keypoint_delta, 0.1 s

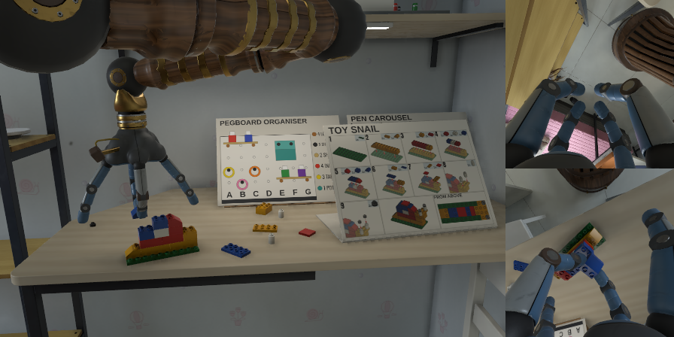R -256 263 769, 0 100 1, -42 -1 91, 25, tips 0 -21 178, 116 0 177, 0 23 178, -122 0 175. L -800 78 756, 0 100 0, 99 0 -17, 30, tips 0 25 178, 25 0 178, 0 -25 178, -25 0 178. Camera 374, 0 23 97, 100 2 0

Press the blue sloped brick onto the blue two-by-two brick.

R504510492493499510507500484t500520488i501500499m500469480r500500500 L500501501504499498495499500i500500500m500500500r500500500
